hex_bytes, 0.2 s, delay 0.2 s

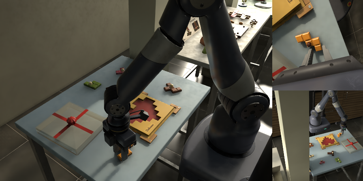R -53 634 501, 0 100 0, 65 0 -76, 34. Base. Camera 660, 0 60 80, 100 0 0

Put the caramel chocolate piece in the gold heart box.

8407868007FF80281CB13800800800
